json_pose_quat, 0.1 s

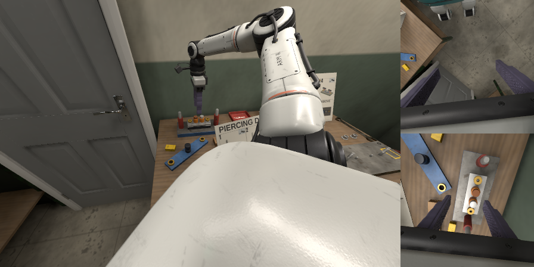R 411 -617 165, 0 1 -100, 62 -78 -1, 74. L 366 72 491, 0 0 -100, 0 100 0, 128. Base. Head -62 40. Camera 110 -75 516, 35 -67 -65, -88 -47 0
{"right": {"position": [0.411, -0.617, 0.165], "rotation": [0.006, -0.944, -0.329, 0.000], "gripper": 0.074}, "left": {"position": [0.366, 0.072, 0.491], "rotation": [0.001, 0.000, 1.000, 0.000], "gripper": 0.128}, "base": [0.000, 0.000, 0.000], "head": [-1.085, 0.707]}

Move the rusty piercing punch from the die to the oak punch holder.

{"right": {"position": [0.417, -0.638, 0.151], "rotation": [0.001, -0.951, -0.309, -0.001]}, "left": {"rotation": [0.000, 0.000, 1.000, 0.000]}, "head": [-1.083, 0.706]}
